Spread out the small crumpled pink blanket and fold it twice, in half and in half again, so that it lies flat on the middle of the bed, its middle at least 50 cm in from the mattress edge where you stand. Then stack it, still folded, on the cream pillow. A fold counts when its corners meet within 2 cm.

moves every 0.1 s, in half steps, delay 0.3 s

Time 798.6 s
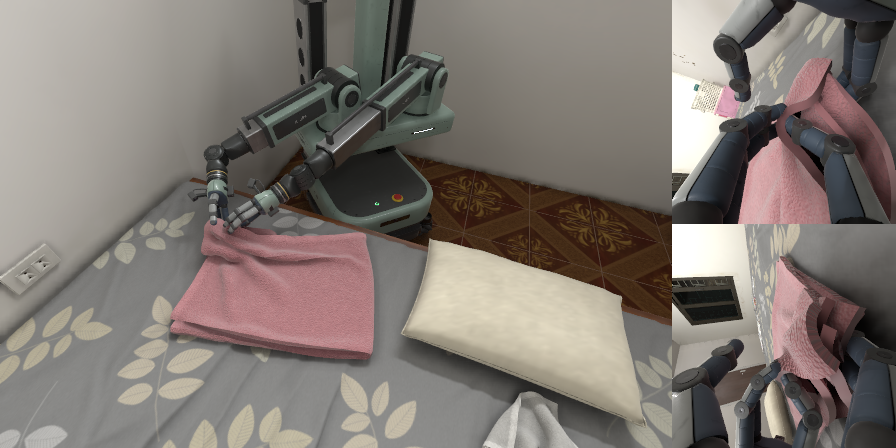C547 R415672405518531406494595530088t500446646i512552647m488552647e424647476 L424670406422527444494587549000t500505644i512496647m488494647e488649459

L500498490500498502500
L499498486
L499498484498496502500
L499498484498496502500
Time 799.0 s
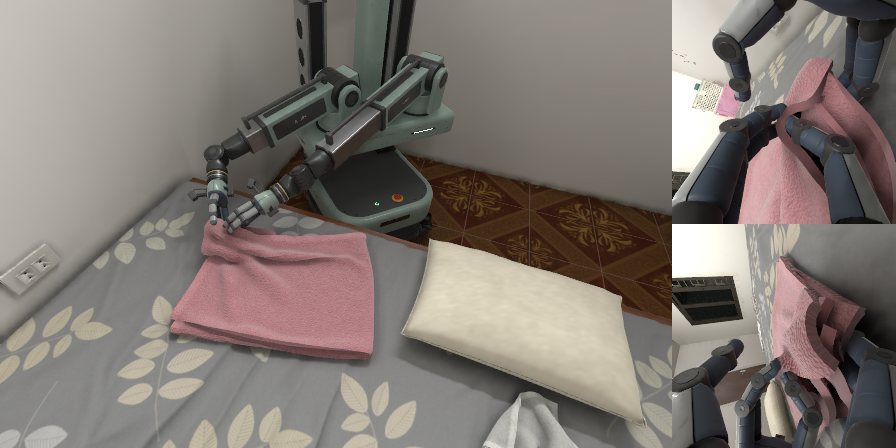C547 R415672405518531406494595530088t500446646i512552647m488552647e424647476 L423670406422526444494587549000t500505644i512496647m488494647e488650459

L497500484498496502500
L497500484
L497500484500496502500
L499500484498496502500
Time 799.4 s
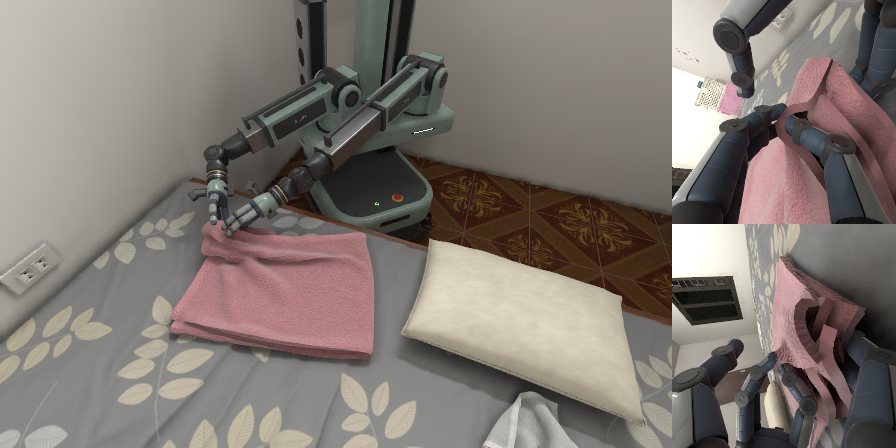C547 R415672405518531406494595530088t500446646i512552647m488552647e424647476 L423670403423525442492587548000t500505644i512496647m488494647e487650457

L499500486498496502500
L500500490
hold
hold
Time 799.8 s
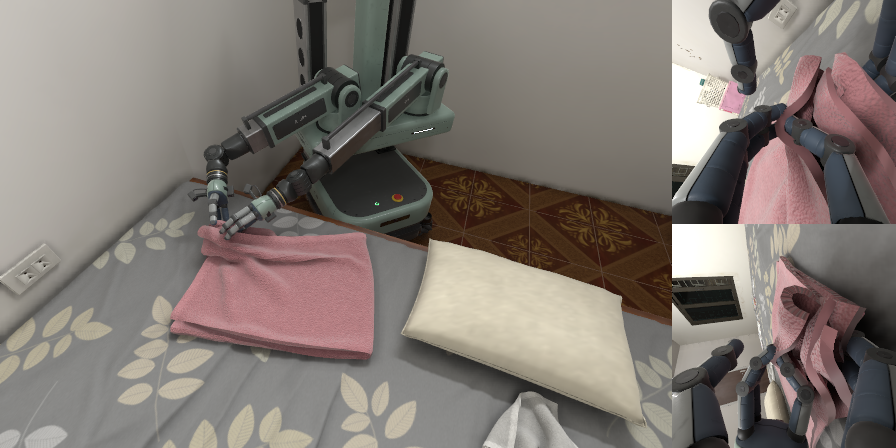C547 R415672405518531406494595530088t500446646i512552647m488552647e424647476 L422671400424524440490587548000t500505644i512496647m488494647e485651456

hold
hold
hold
hold
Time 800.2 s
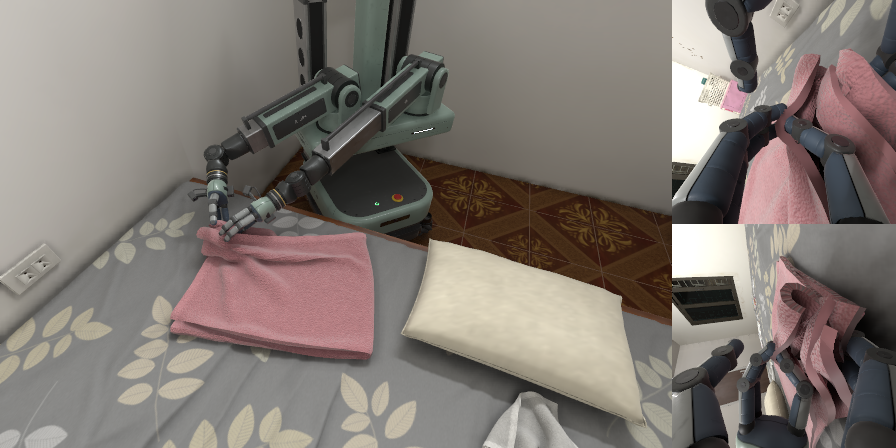C547 R415672405518531406494595530088t500446646i512552647m488552647e424647476 L422671399424523439489588547000t500505644i512496647m488494647e485652455

hold
R500498500t500503500i500499500m500499500 L502498504500502500500
R500500502t500507500i500496500m500496500 L502498508498504498500
R500502502t500503500i500499500m500499500 L504498510496506496500
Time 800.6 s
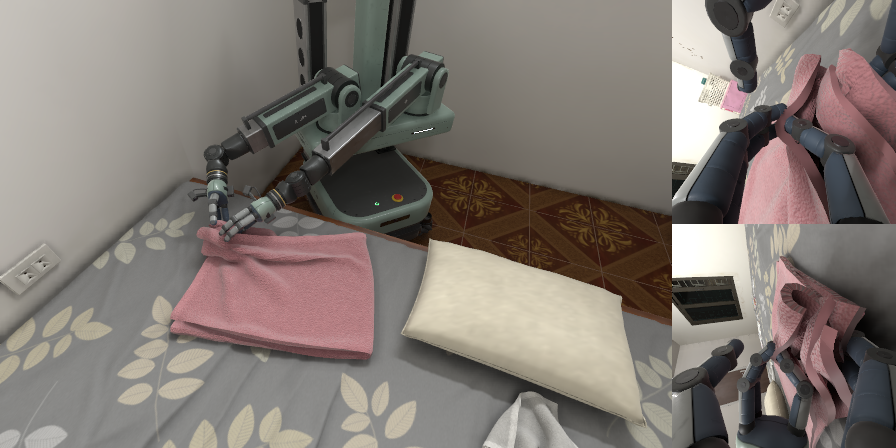C547 R415672405518531406494595530088t500446646i512552647m488552647e424647476 L422671399424523439489588547000t500505644i512496647m488494647e485652455

R500504502t500505500i500497500m500496500 L505498512496506496500
R500504502498500498500t500501500i500495500m500495500 L507498512498506496500
R500504502 L505498512498506496500
R500504504t500501500i500495500m500495500 L505498512498506496500
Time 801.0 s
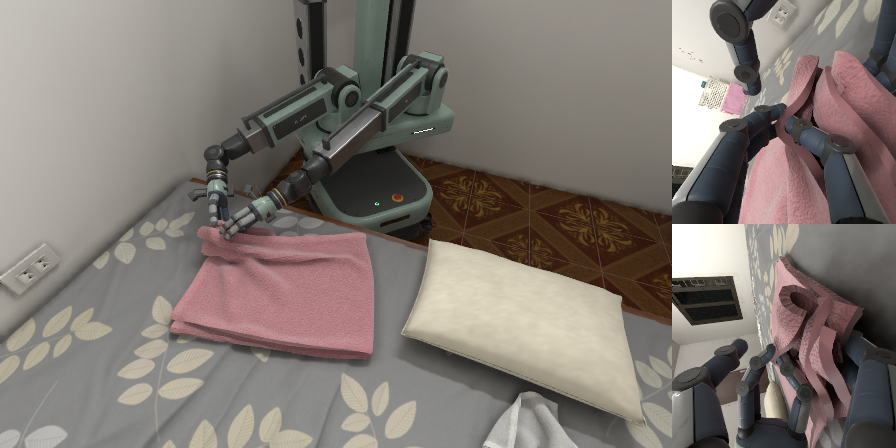C547 R414672406518531406494595530082t500451646i512550647m488550647e424647476 L423671401423524441492589546000t500505644i512496647m488494647e486652455

Rt500502500i500495500m500495500 L505500512496504496500
R500502502498500500500i500495500m500495500 L504500508498504496500
R500504502t500498500i500495500m500495500 L502498504498502498500
R500504502t500499500i500499500m500499500
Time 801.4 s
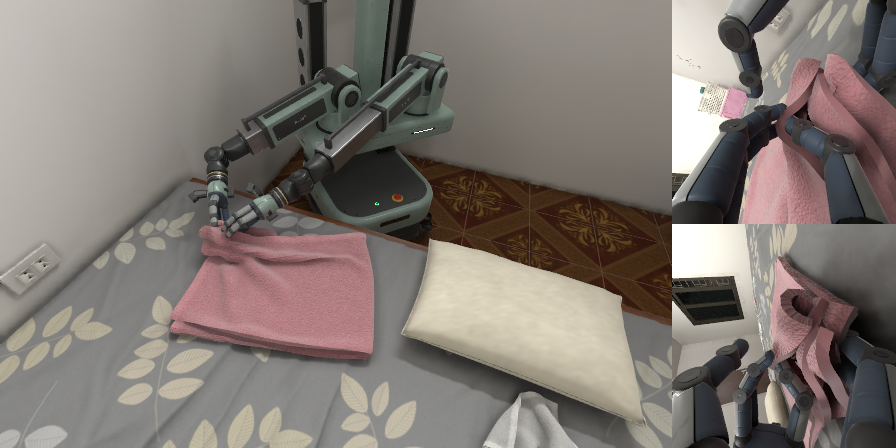C547 R414673406518530406495595529076t500452646i512545646m488545646e424648477 L423671403421525443495589545000t500505644i512496647m488494647e487651456

R500504502t500504500i500497500m500497500
R500502502i500495500m500495500
R500504502498500500500t500512500
Rt500505500i500495500m500495500
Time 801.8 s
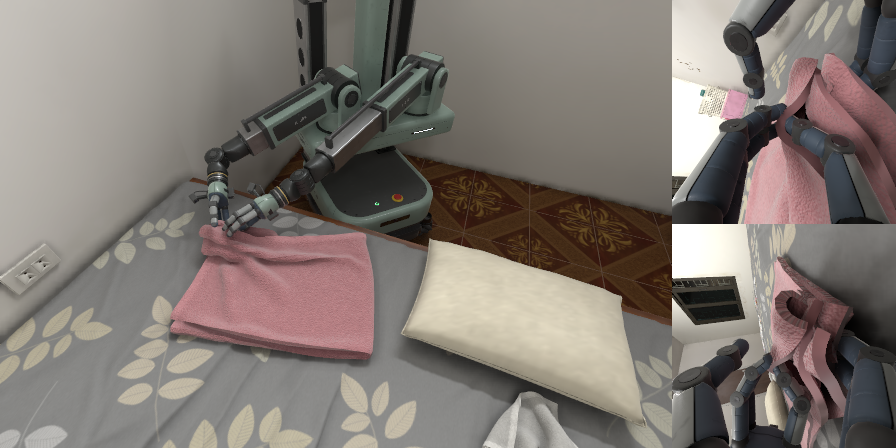C547 R414674406518529406495596528071t500453646i512541647m488541647e423650477 L423671404421525444497590544000t500505644i512496647m488494647e488651457

R500502502t500505500i500496500m500496500
R500500502i500499500m500499500
Rt500505499i500496500m500496500
Rt500502500i500498500m500498500
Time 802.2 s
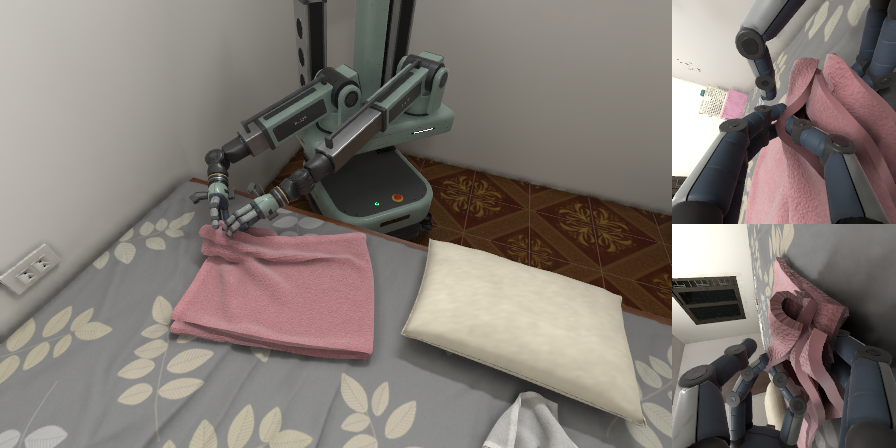C547 R414675407518528406495596528058t500461646i512537647m488536647e423651477 L423671404421525444497590544000t500505644i512496647m488494647e488651457

Rt500506499i500495499m500495499
R502498500t500501500i500499500m500500499
Ri500501500m500501500
Rt500498500
Ri500501500 L502498502
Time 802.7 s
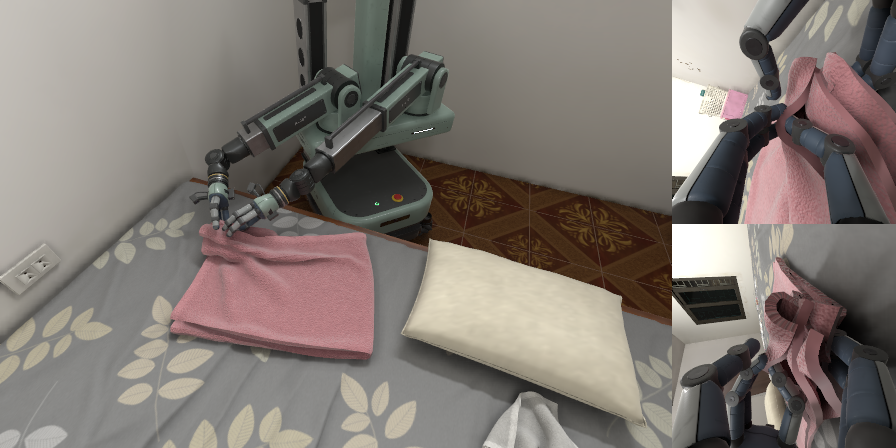C547 R414675407518528406495596528050t500466645i512533646m488533646e423651478 L423671404421525444497590544000t500505644i512496647m488494647e488651457

R502498500502500500500 L502498504
Rt500502500i500498500m500499500 L502498506
R500500500502500502500t500506499i500496499m500496499 L502498506
R500504502502500502500t500505500i500495500m500495500 L502500506
R500506502t500504500i500495500m500495500 L502500506500500498500
R502506502t500504501i500496501m500496501 L502500504498502498500
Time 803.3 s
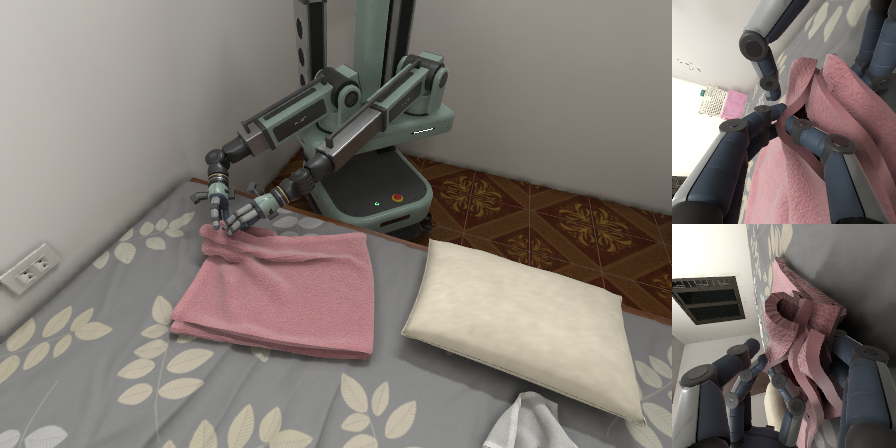C547 R414675407518529406495596528052t500465645i512534646m488534646e423651478 L423671404421525444497590544000t500505644i512496647m488494647e488651457

R500504502i500496500m500496500
R500504502t500504500i500495500m500495500 L502498502498502498500
R500504502502500500500t500504500i500495500m500495500 L502500502498502498500
R502506502t500505500i500495500m500495500 L502500504496502498500
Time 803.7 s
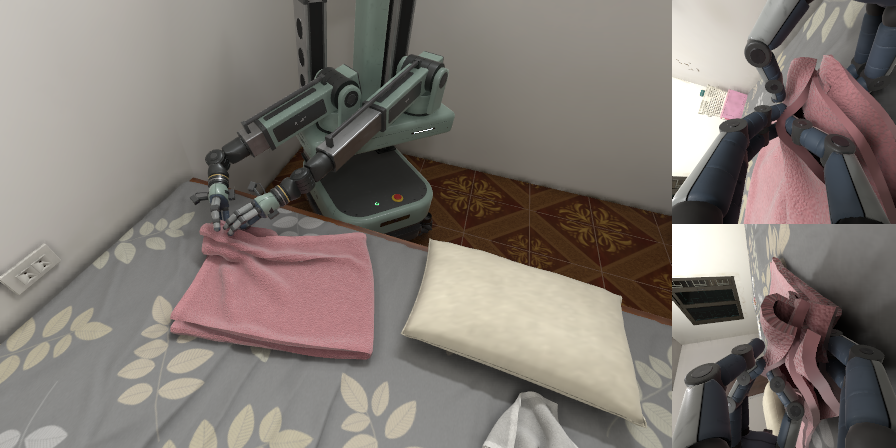C547 R414676407518530406494596529042t500471645i512529646m488530646e423651478 L424671405421525444498590544000t500505644i512496647m488494647e488651458

R502506502t500505500i500495500m500495500 L502500502496502498500
R500506504t500505500i500495500m500495500 L502500502
R500504504t500505500i500495500m500495500 L502498502498502498500
R500504502t500505500i500495500m500495500 L502498504498502498500
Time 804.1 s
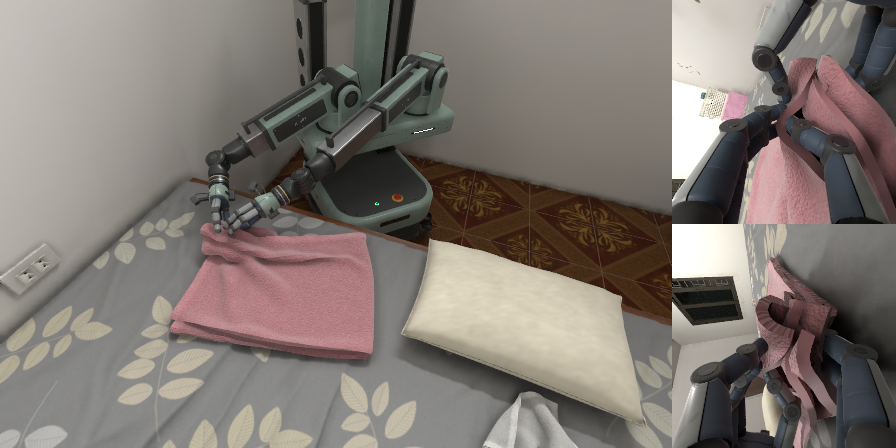C547 R414678407518530406494595530032t500475645i512524647m488525647e423652478 L424671405421525444499591542000t500505644i512496647m488494647e488651458

R500504502t500505500i500495500m500495500 L502498504498502498500
R500504502t500505500i500494500m500495500 L502500502498502498500
R500504502t500506500i500494500m500494500 L502500502498502498500
R500504502502500500500t500507499i500494499m500494499
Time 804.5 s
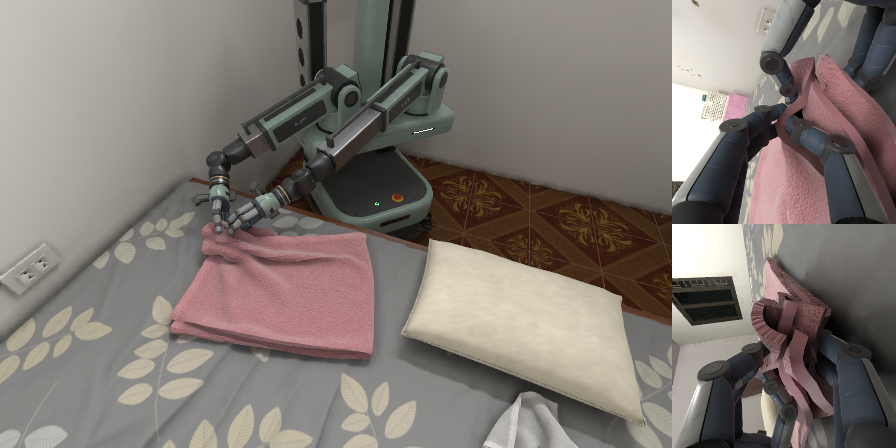C547 R414679408518530406494595530022t500481646i512519647m488520647e423653478 L424672406420525445500591541000t500505644i512496647m488494647e489652458

R500506502t500502499i500493499m500494499 L504496500498500498500
Ri500493499m500493499 L504496500
R500502502i500493499
Ri500493499m500494499
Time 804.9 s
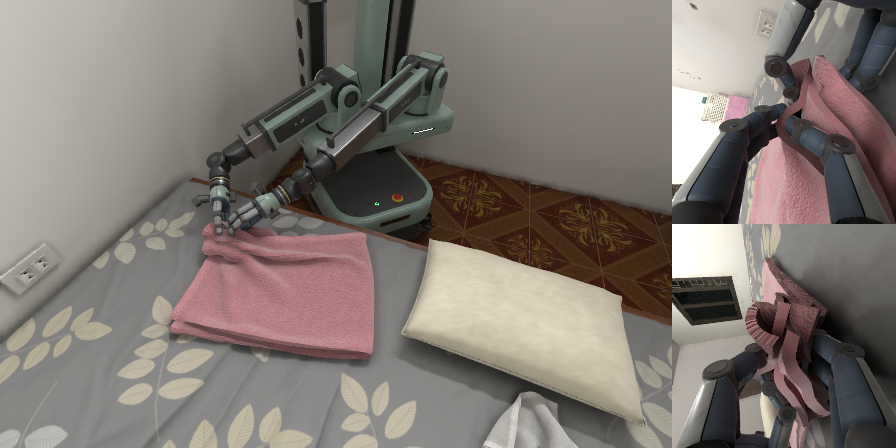C547 R414680408518531406494595530015t500483647i512515647m488515647e423654478 L424672406420525445502592539000t500505644i512496647m488494647e489652458

Ri500493499m500494499
Ri500493499m500494499
Rt500504499i500492499m500494500
Ri500492499m500494500
Ri500491498m500493499
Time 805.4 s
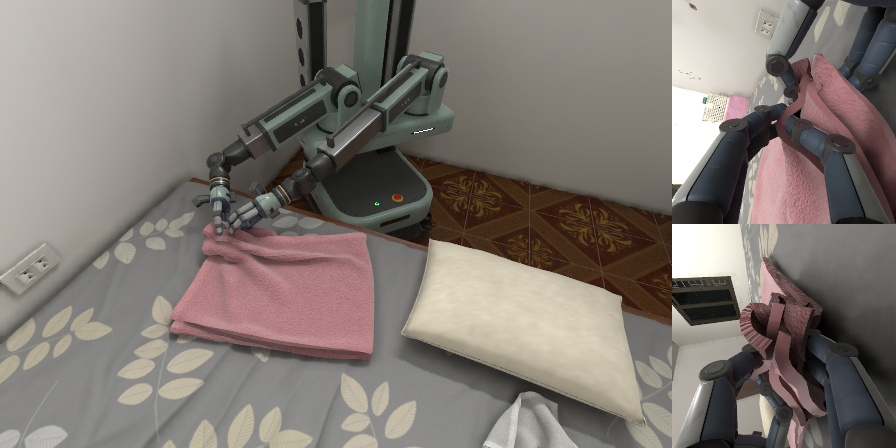C547 R414681409518531407495595530014t500479647i512509648m488509647e423654478 L424672406420525445502592539000t500505644i512496647m488494647e489652458

Rt500506498i500495498
Rt500511497i500493497m500494497
Rt500515495i500491495m500492496
Rt500517494i500489495m500490495
hold
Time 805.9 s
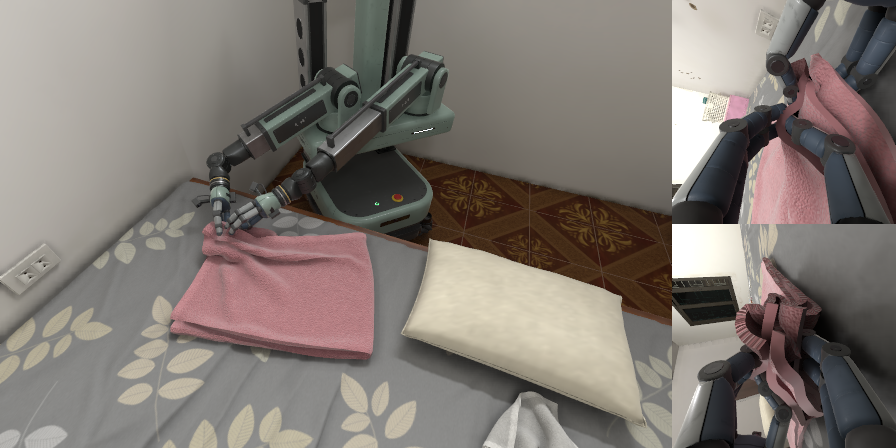C547 R414681409518531407494595530012t500477647i512506648m488506648e423654478 L424672406420525445502592539000t500505644i512496647m488494647e489652458

hold
L502494500t500476486i500522487m500521488
L502490500498500500500t500486492i500513492m500513493
L502488500496502498500t500502499i500497498m500499498
L504488500t500507501i500493499m500495499
L504486498t500514501i500486499m500489499
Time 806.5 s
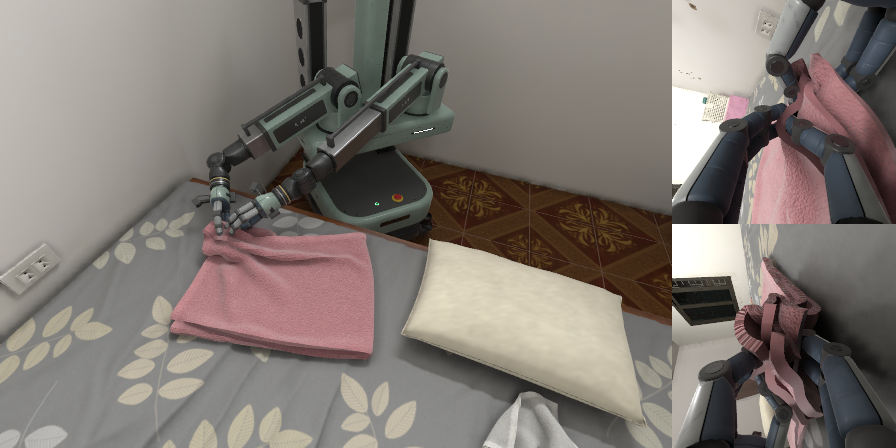C547 R414681409518531407495595530010t500479647i512506648m488506647e423654478 L424672406420525445502592539000t500505644i512496647m488494647e489652458

L506486500496502498500t500510501i500489500m500492500
L510486510492504496500t500511500i500488500m500490500
L519484519488508497500t500506500i500493500
L525482525484512497500t500504500i500495500m500494500
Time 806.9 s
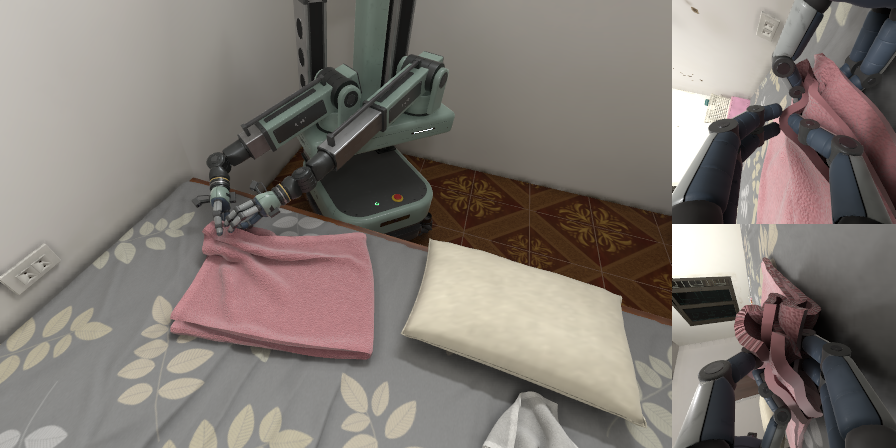C547 R414681409518531407494595531010t500479647i512506648m488506647e423654478 L424670406420525445504593537010t500515645i512488646m488487646e489650458

L529480527482514497500t500504500i500496500m500495500
L535478528478514503500
L543472528474512509500t500504500i500496500m500496500
L549470526471510513500
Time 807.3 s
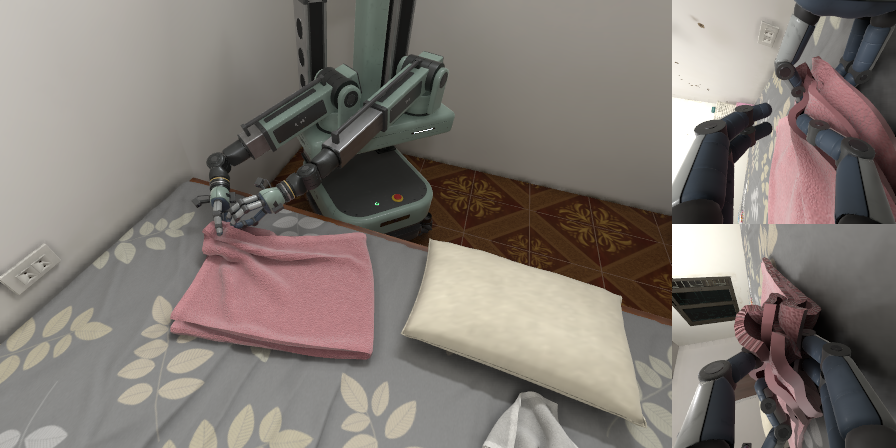C547 R414681409518531407494595531010t500479647i512506648m488506647e423654478 L427668409418523447507595530027t500523645i512479646m488479646e492649460

L553468523469510516500t500504500i500496500m500496500
L553466525467510516500
L555466523469506518500i500497500m500497500
L559470511475494517500
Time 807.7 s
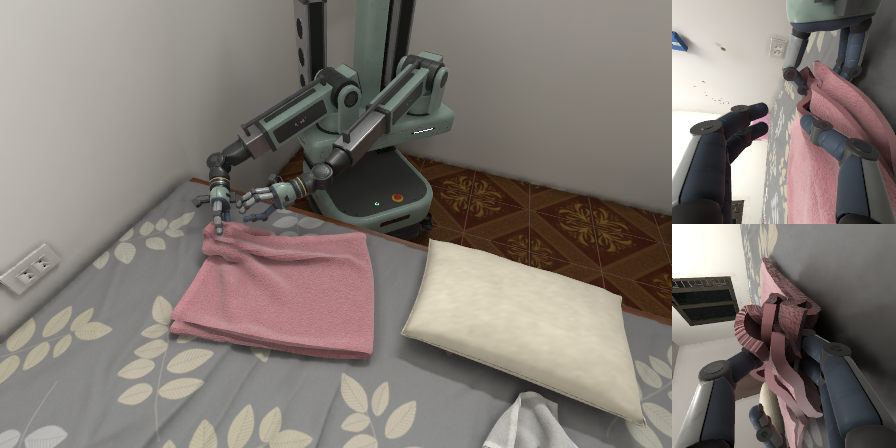C547 R414681409518531407494595531009t500479647i512506648m488506647e423654478 L435663415413509451504599513036t500527645i512474646m488475646e503651464

L560474499481482517500t500502500i500498500m500498500
L564478491485472517500
L563480487487468517500i500498500m500498500
L563480487487468517500
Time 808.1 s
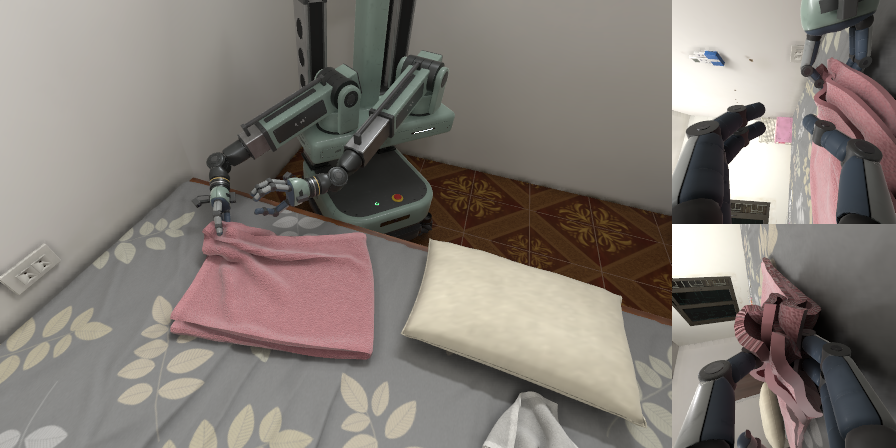C547 R414681409518531407494595531009t500479647i512506648m488506647e423654478 L445657417414493450494600497041t500530645i512472646m488472646e512655468

L563480485487468517500t500501500i500498500m500498500
L563480485487466517500
L561480485487466515500
L556488489496466504500
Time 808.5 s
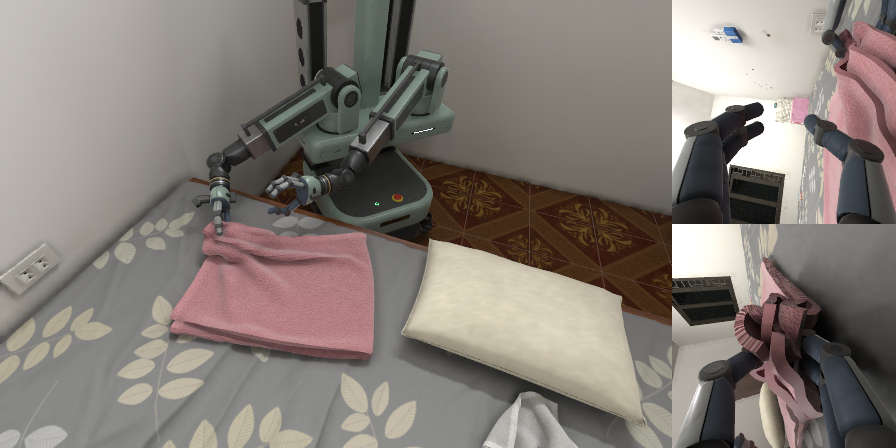C547 R414681409518531407494595531009t500479647i512506648m488506647e423654478 L456654415426481436486598487044t500531645i512470646m488470646e515658473

L552494494506466496500
L546498498516466489500
L544500498517466489500
L544502498519468489500
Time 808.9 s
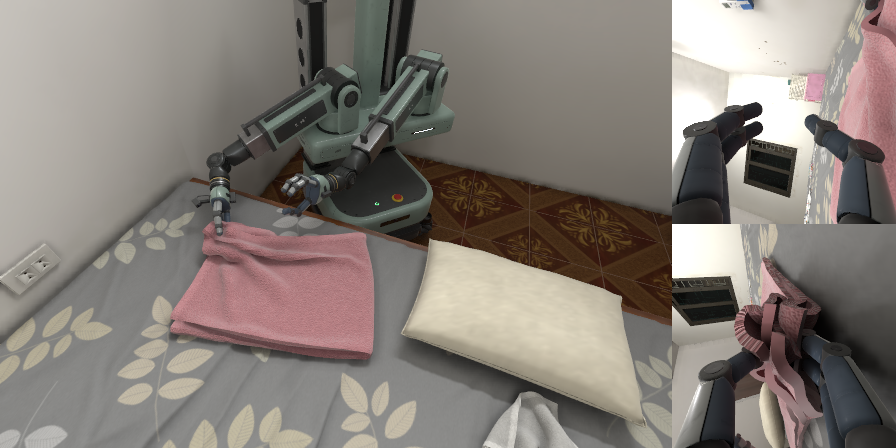C547 R414681409518531407494595531009t500479647i512506648m488506647e423654478 L466651412440476423485597480045t500531645i512469646m488469646e517658478

L544502498521468489500
L544502498522468491500
L546504498524468491500
L556514497531474488500
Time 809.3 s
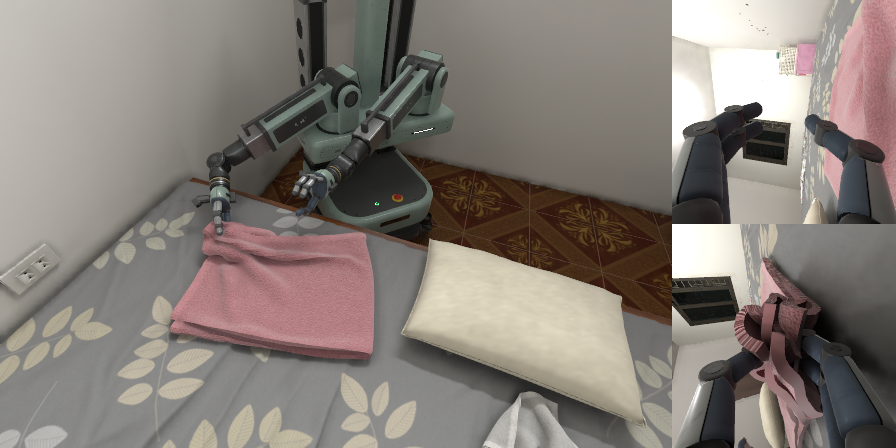C547 R414681409518531407494595531009t500479647i512506648m488506647e423654478 L474652411455488411495599489045t500532645i512469646m488469646e516652484

L566526503539480486500
L572532507543486486500
L576534508545488488500
L576536506546488490500
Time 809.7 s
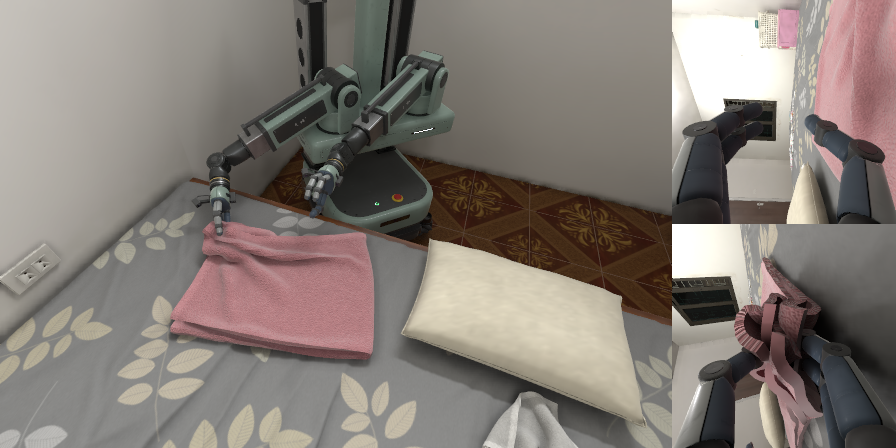C547 R414681409518531407494595531009t500479647i512506648m488506647e423654478 L484655411470507405502600506045t500532645i512469646m488469646e517645488

L574538506546490490500
L565540509540494490500
L555538511532498492500
L549536514528500495500
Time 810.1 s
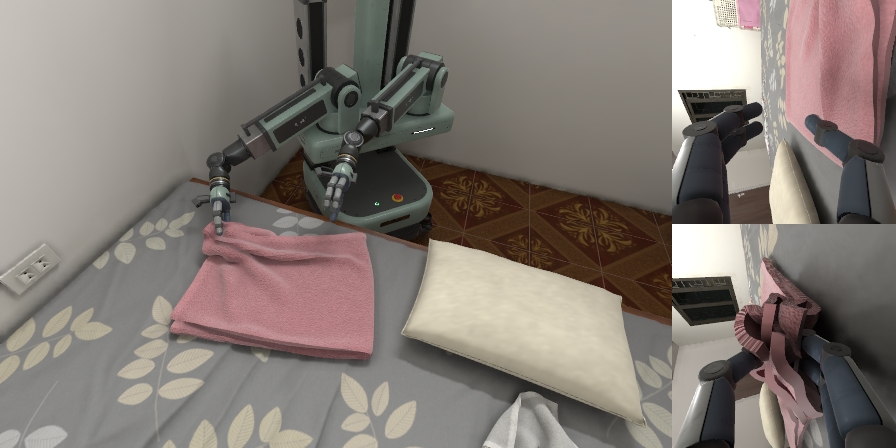C547 R414681409518531407494595530009t500479647i512506648m488506647e423654478 L495660412477530407507596529046t500532645i512469646m488469646e523639489

L549536514524502495500
L549536512524502495500
L547536512522502495500
L534534508518502497500
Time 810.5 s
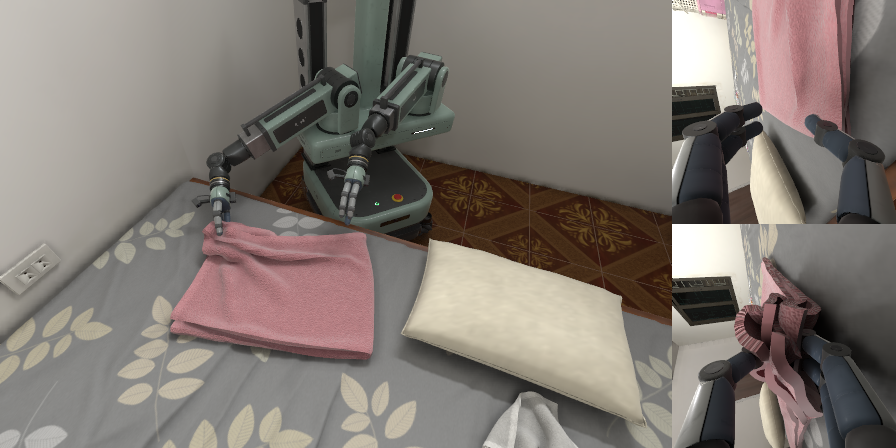C547 R414681409518531407494595531009t500479647i512506648m488506647e423654478 L505668414480548414510588546046t500532645i512469646m488469646e530636487

L524532507512502497500
L516530505508504498500
L512530503506502498500
L508520502504502500500
